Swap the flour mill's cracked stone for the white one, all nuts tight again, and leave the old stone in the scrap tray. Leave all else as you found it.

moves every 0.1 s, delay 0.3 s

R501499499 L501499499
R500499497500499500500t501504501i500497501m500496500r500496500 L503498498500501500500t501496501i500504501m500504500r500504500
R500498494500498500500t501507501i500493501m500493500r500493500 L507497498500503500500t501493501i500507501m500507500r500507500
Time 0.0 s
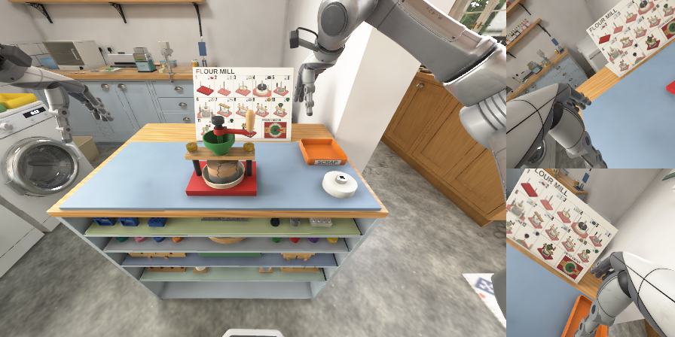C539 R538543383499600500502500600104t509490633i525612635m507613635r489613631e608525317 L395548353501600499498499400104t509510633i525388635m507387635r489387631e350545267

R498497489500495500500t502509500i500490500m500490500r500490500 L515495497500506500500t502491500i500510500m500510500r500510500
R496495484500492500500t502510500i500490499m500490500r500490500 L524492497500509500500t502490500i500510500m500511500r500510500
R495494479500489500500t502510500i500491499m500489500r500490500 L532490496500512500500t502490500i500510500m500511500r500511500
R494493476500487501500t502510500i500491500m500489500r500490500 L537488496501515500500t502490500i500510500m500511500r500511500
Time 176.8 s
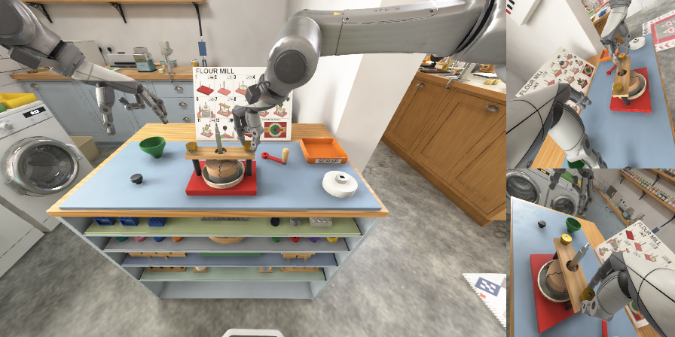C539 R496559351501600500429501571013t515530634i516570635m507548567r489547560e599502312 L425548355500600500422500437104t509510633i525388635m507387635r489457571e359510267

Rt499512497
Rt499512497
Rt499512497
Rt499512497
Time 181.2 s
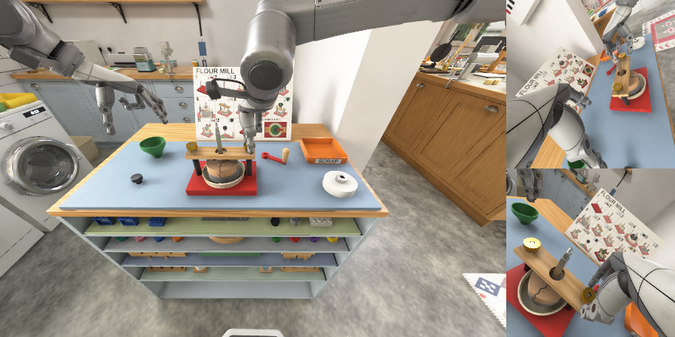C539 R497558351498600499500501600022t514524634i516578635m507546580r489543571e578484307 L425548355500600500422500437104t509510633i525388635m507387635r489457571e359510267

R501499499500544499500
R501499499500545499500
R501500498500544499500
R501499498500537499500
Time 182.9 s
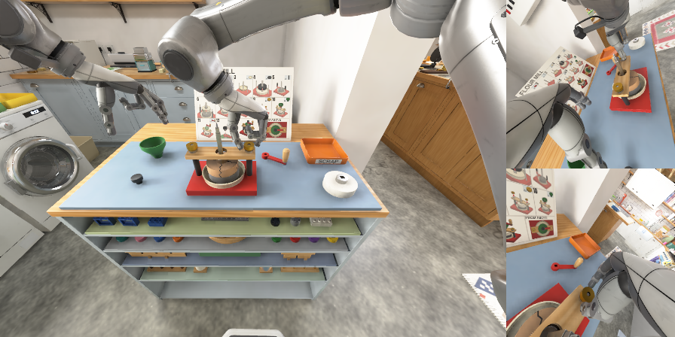C539 R498558350499600501596500529015t515530634i516575635m507546580r489543571e549484310 L426548355500600500422500437104t509510633i525388635m507387635r489457571e359510267

Rt500501500i500499500
Rt500506498i500495499m500500498r500500499
Rt501509498i501493498m500500496r500500497
Rt500505499i500497499
Rt500505499i500496499m500500496r500500497
Rt500505499m500500497r500500497
Rt500505499i501495499m500500497r500500497
Rt500506499m500501497r500501497
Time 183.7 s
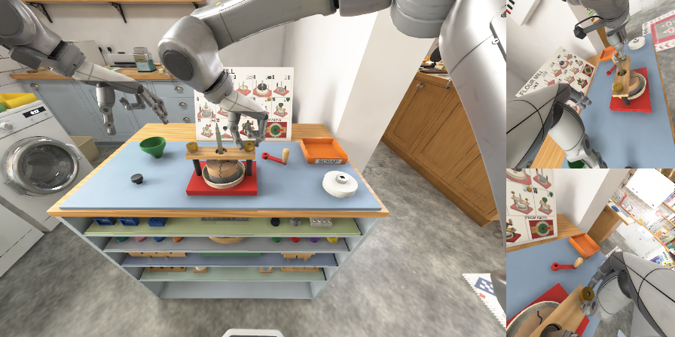C539 R498558350499600501596500529013t515531634i516573635m507547577r489543569e549484310 L426548355500600500422500437104t509510633i525388635m507387635r489457571e359510267

R501499499500496500500t500506499
R501500499500491500500t500506498m500501498r500501498e502497497
R501499499500480500500t500506498i501494499r500501498
R502499499500467500500t500506499m500500499
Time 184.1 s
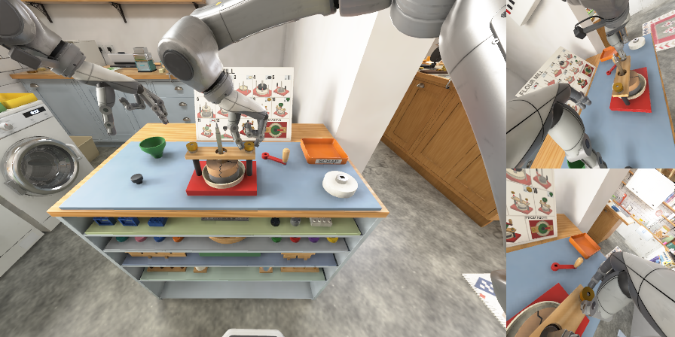C539 R498558350499600501595500530013t515531634i516573635m507547572r489544565e549484310 L426548355500600500422500437104t509510633i525388635m507387635r489457571e359510267

R502498499500458500500t500506499m500500499r500501499
R501498499501456501500t500508499i501492499m500500498r500501499
R501498499501457501500t500509498m500501498r500501498e538499497
R501498499500457501500t500510497i501490498
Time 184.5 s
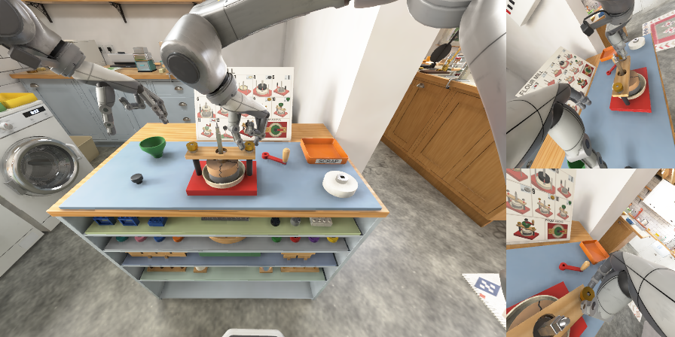C539 R498558350499600500579500561013t515531634i517573635m507548571r489545563e557481308 L426548355500600500422500437104t509510633i525388635m507387635r489457571e359510267

R501498499500456500500t500511497m500500499
R501498500500456501500t501512497i502488497m500500499
R501498499500457501500t501512497e546520504
R501498499500457501500t501513497i502489497
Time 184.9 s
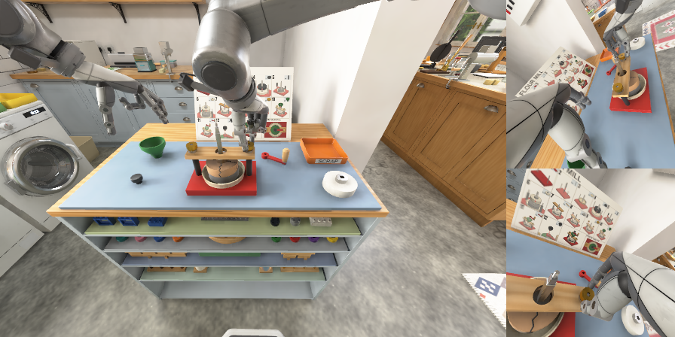C539 R497558351499600500528500596013t515531634i516573635m507549569r489546561e574483307 L426547355500600500422500437104t509510633i525388635m507387635r489457571e359510267

R502498499500456501500t500513497i501490498
R502498499499456501500t500513497
R502498500499464501500t500513497
R501498500499475501500t500512497e516524507
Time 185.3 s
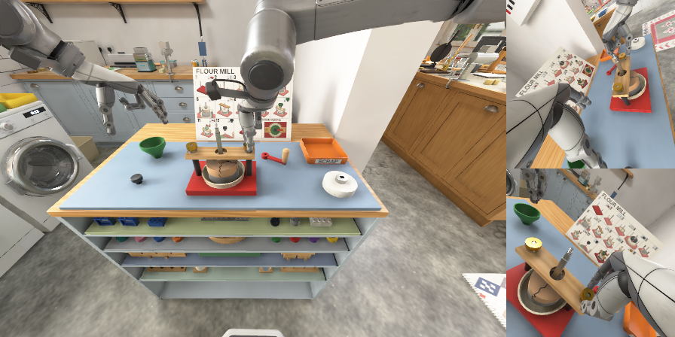C539 R497558351500600500467500594012t515531634i517571635m507549568r489546561e592492309 L425548355500600500422500437104t509510633i525388635m507387635r489457571e359510267

R500498500499487501500t500512497
R501499500499495501500t500512496
Rt500512496
R501499499t500513496
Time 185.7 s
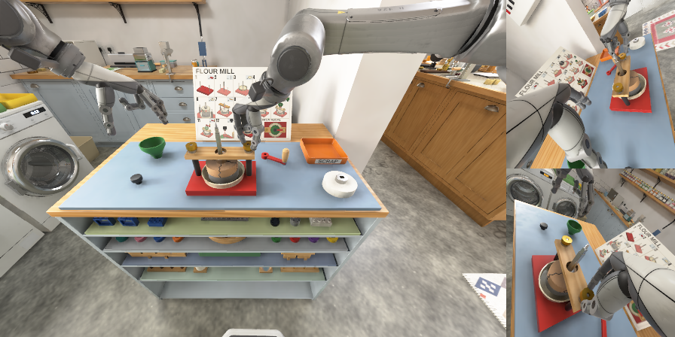C539 R497557350500600499428501570012t515532634i516571635m507549568r489546561e599502312 L425548355500600500422500437104t509510633i525388635m507387635r489457571e359510266

Rt500512497
Rt500512497
Rt500512497
R501498499500500500500t500512497
Rt500512497
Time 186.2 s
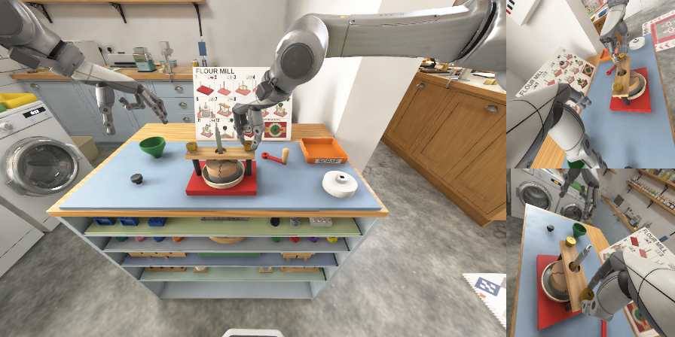C539 R497557351499600499427500568012t515531634i516571635m507549568r489546561e600502312 L425548355500600500422500437104t509510633i525388635m507387635r489457571e359510267

Rt500506499i501496499
Rt500499500i500501500
hold
Rt500499500
Ri500501500
Rt500499500i500502500
Rt499495500i500505500m500500501r500500501
Ri500504500m500499506r500498505
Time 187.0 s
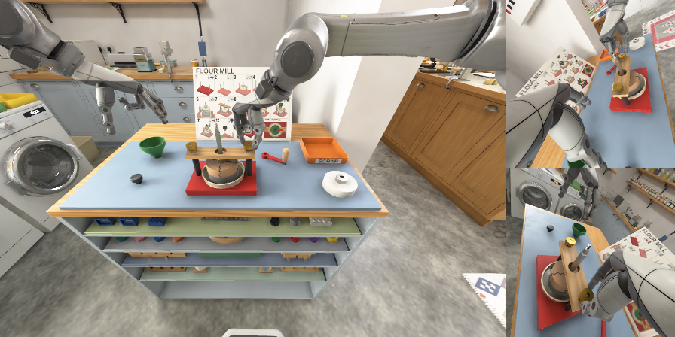C539 R497557351500600499427500568015t515529634i516574636m507549568r489546561e600502312 L425548355500600500422500437104t509510633i525388635m507387635r489457571e359510267

Rt499496500r500499506
Rm499500506r500499506
Rm499500506r500499506
Rm500499506
R501500499500504500500m500499504
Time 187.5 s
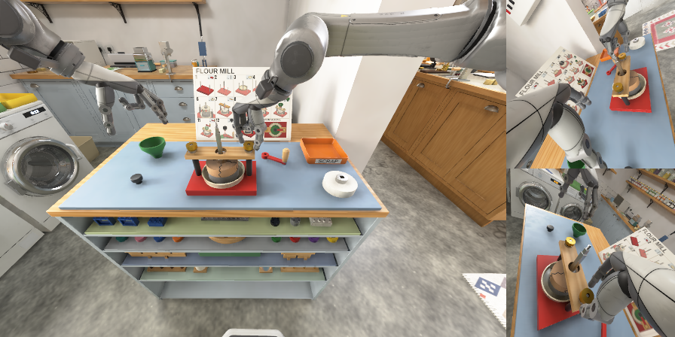C539 R497557351500600499427500568022t514524634i516577636m507548574r489545567e600502312 L425548355500600500422500437104t509510633i525388635m507387635r489457571e359510267

R501500499500509500500m500500502r500500501
R500499498500520500500
R500499498500533500500
R500499498501541500500
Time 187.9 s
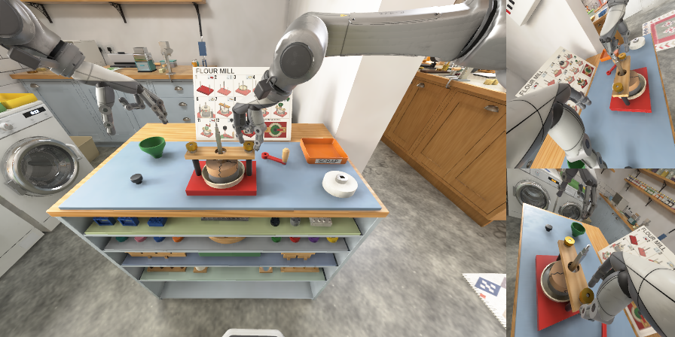C539 R497557351499600499431501572022t514524634i516578636m507547580r489544571e599501311 L425548355500600500422500437104t509510633i525388635m507387635r489457571e359510266

R500499499501544499500e458466492
R500499499501545499500
R500499500501544499500
R501499499501544499500
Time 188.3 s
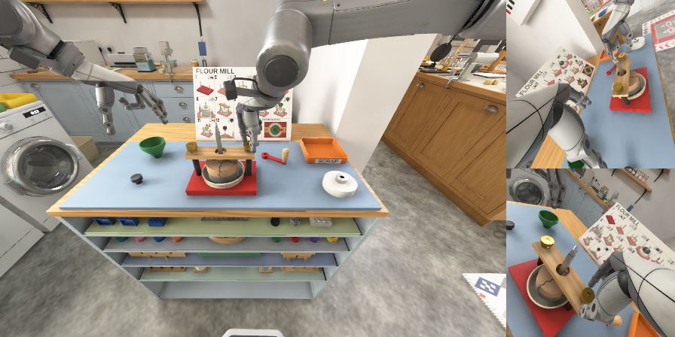C539 R497557350498600499477501597022t514524634i516578636m507547580r489544571e587489308 L425548355500600500422500437104t509510633i525388635m507387635r489457571e359510267

R501499499500544499500e450488500
R501499498500545499500
R501500498500545499500
R501500499500544499500
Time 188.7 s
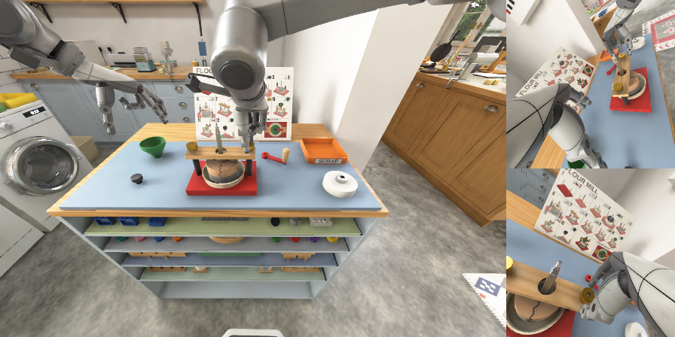C539 R497557350498600500538501592022t514524634i516578636m507547580r489544571e569481307 L426548355500600500422500437104t509510633i525388635m507387635r489457571e359510267

R501500499500544499500e461507505
R501500499500537499500
R501499498500525499500
R501499499500514500500
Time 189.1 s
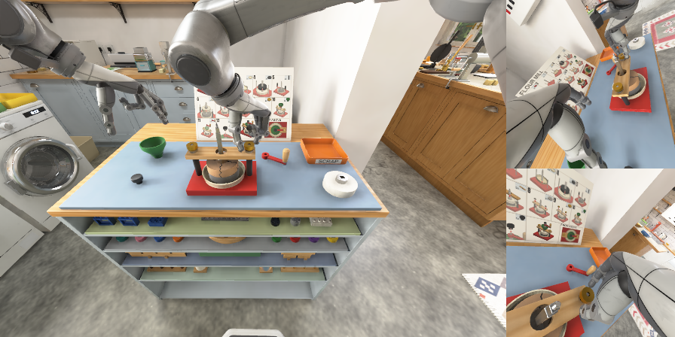C539 R498558350498600501585501552022t514524634i516578636m507547580r489544571e553482308 L426548355500600500422500437104t509510633i525388635m507387635r489457571e359510267

hold
R501500499
hold
Rt500501500i500499500
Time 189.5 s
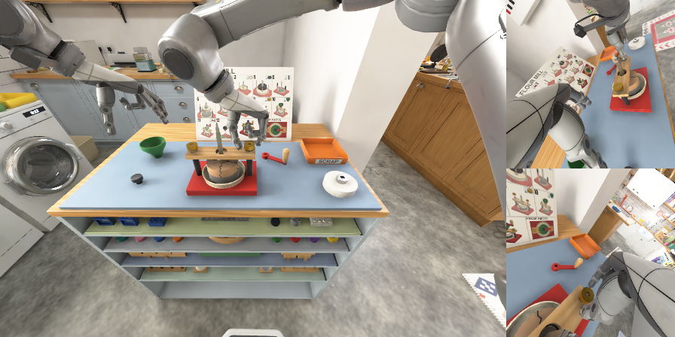C539 R498558350499600501596500529022t514524634i516578636m507547580r489544571e548483309 L426548355500600500422500437104t509510633i525388635m507387635r489457571e359510267

Rt501505500i500496500
Rt501506500i500494500
Rt501505500i500494500
Rt501505500i500494500
Rt501504500i500499500
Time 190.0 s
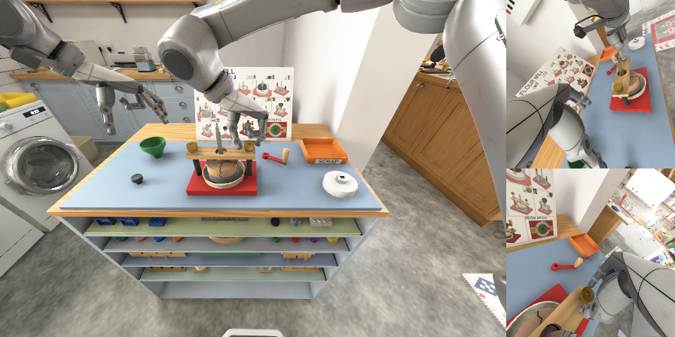C539 R498558350499600501596500529016t515528634i517575636m507547580r489544571e548483309 L426548355500600500422500437104t509510633i525388635m507387635r489457571e359510267

Rt500500499i500497499
Rt500504498i500493498m500500499r500500499
Rt500508497i501488497m500500497r500500497
Rt501511498i502487497m500500496
Rt501511498r500500497
Rt501511498m500500497r500500497
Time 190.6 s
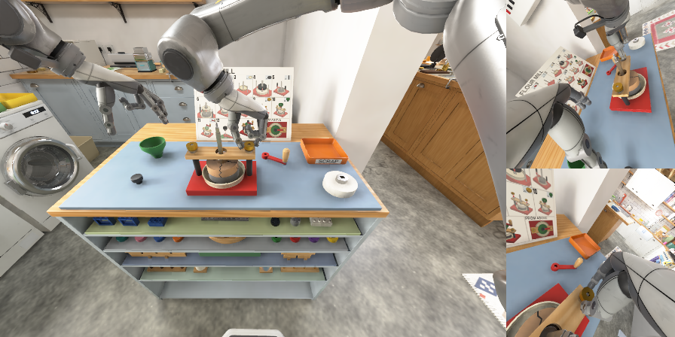C539 R498558350499600501596500529012t515531634i516572636m507547579r489544571e548483309 L426548355500600500422500437104t509510633i525388635m507387635r489457571e359510267

Rt500510497m500500497r500500497
Rt500510497m500500497r500500497
Rt500510497m500500497r500501497
Rt500510498m500500497r500501497
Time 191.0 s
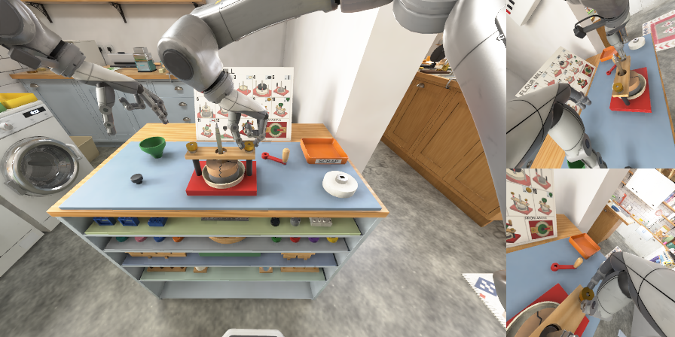C539 R498558350499600501596500529011t516532634i517571636m507547575r489544566e548483309 L426548355500600500422500437104t509510633i525388635m507387635r489457571e359510267

R501499499500496500500t500510498m500500497r500501497
R501499499500491500500t500510498m500500497r500501498
R501499498500480500500t500510497m500501497r500501498
R501499499500467500500t500510497r500502499
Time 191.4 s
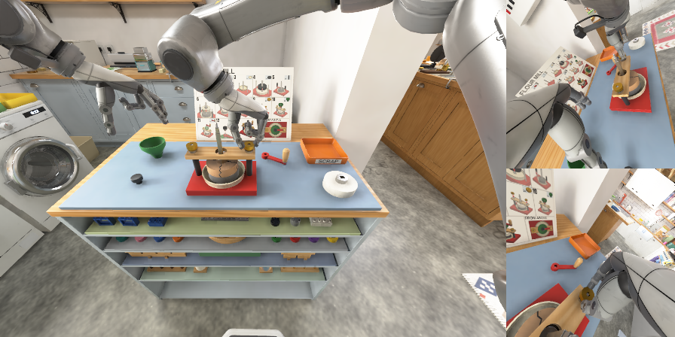C539 R498558350499600501596500530011t516532634i517571636m507547571r489545563e548483309 L426548355500600500422500437104t509510633i525388635m507387635r489457571e359510267

R501499499500459500500t500510497m500501499
R501498499500456500500t500510497e535495496
R501498499500456501500t500510497
R501498499500456501500t500510498
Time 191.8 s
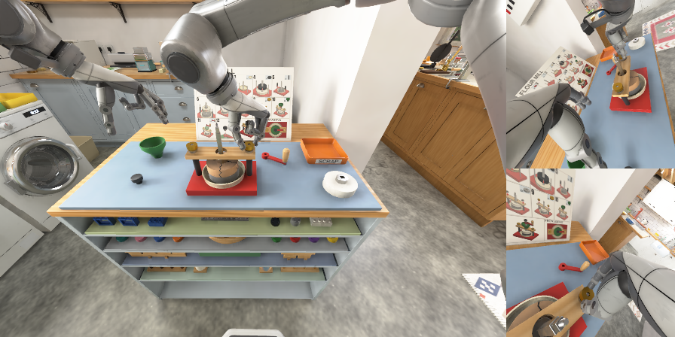C539 R498558350499600501580500561011t516532634i517571636m507548568r489547560e557481308 L426548355500600500422500437104t509510633i525388635m507387635r489457571e359510267

R501498499500456501500t500510498
R501497499500456501500t500510498e546514501
R501498498500457501500t500511497
R500498498500457501500t500511497
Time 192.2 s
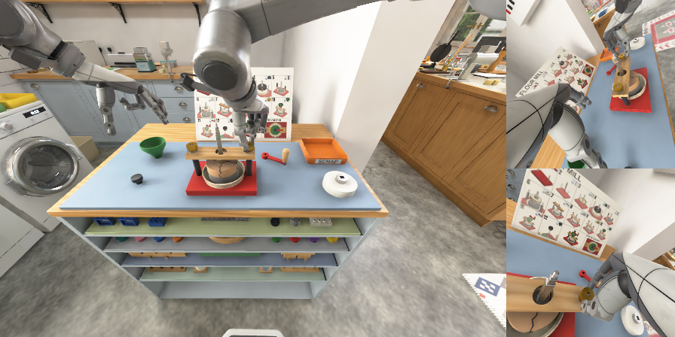C539 R497558351499600500528500596012t515532634i517571636m507548568r489547560e574483307 L426548355500600500422500437104t509510633i525388635m507387635r489457571e359510267

R500497498500456501500t500511497
R500497498500456501500t500510497
R501498499500463501500t500510497
R501498499500475501500t500510497
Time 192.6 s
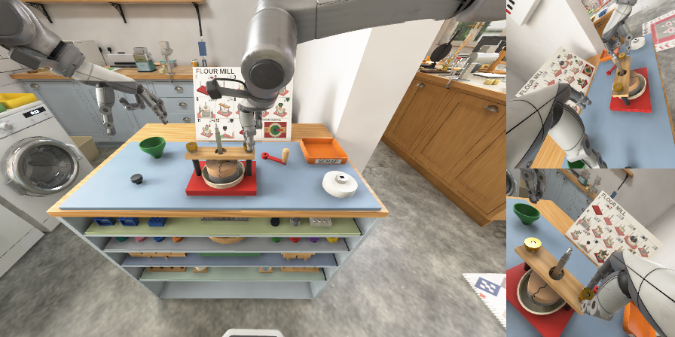C539 R497557351500600499467501594012t515532634i516571636m507548568r489547560e591492309 L425548355500600500422500437104t509510633i525388635m507387635r489457571e359510266

R500498499500487501500t500511497
R501498498500495501500t500511497
Rt500511497e500501500
Rt500511497
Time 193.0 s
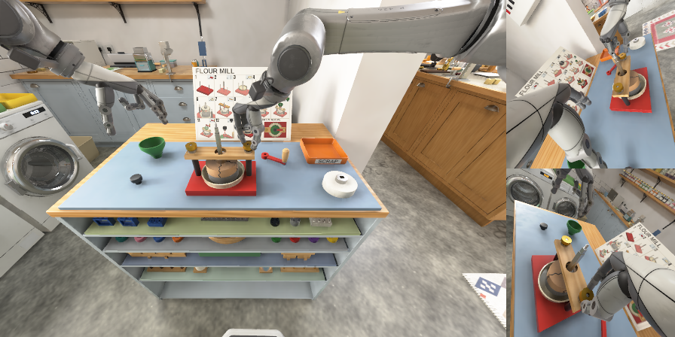C539 R497557351500600500429500570012t515531634i517571636m507548568r489547560e599502312 L425548355500600500422500437104t509510633i525388635m507387635r489457571e358510266

Rt500511497
Rt500511497
Rt500511497
Rt500511497
